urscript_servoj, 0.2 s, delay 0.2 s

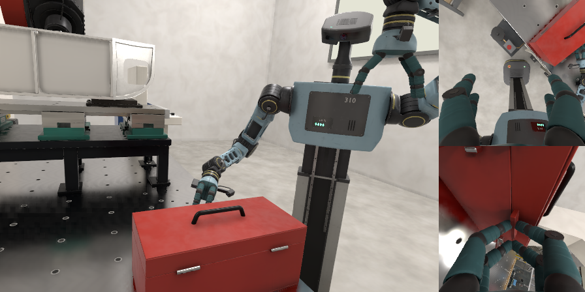R joints -34 23 18 117 -111 23 124, 459 -352 136, 93 17 -34, 28 28 92, 1, tips 19 -6 130, 19 11 128, -19 5 127, -19 -5 127. L joints 132 28 -93 91 -51 106 -22, 390 81 517, 0 0 -100, 0 -100 0, 112, tips 19 66 131, 19 -66 131, -19 -66 131, -19 66 131. Torso joints 731. Camera 1135 -70 490, -92 -32 -21, -34 94 7
servoj([-0.5942, 0.3988, 0.3221, 2.0373, -1.9324, 0.4019, 2.1622]) # right
rq_move(252) # right
set_thumb([0.019, -0.006, 0.130]) # right
set_index([0.019, 0.011, 0.128]) # right
set_middle([-0.019, 0.005, 0.127]) # right
set_ring([-0.019, -0.005, 0.127]) # right
servoj([2.3077, 0.4889, -1.6147, 1.5954, -0.8976, 1.8439, -0.3820]) # left
rq_move(0) # left
set_thumb([0.019, 0.066, 0.131]) # left
set_index([0.019, -0.066, 0.131]) # left
set_middle([-0.019, -0.066, 0.131]) # left
set_ring([-0.019, 0.066, 0.131]) # left
set_torso([0.731])

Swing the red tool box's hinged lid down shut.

servoj([-0.6744, 0.4267, 0.3676, 2.0556, -1.8082, 0.3780, 2.0942]) # right
rq_move(231) # right
set_thumb([0.020, -0.012, 0.130]) # right
set_index([0.019, 0.017, 0.128]) # right
set_middle([-0.019, 0.011, 0.128]) # right
set_ring([-0.019, -0.011, 0.128]) # right
servoj([2.3091, 0.4883, -1.6137, 1.5950, -0.8964, 1.8449, -0.3813]) # left
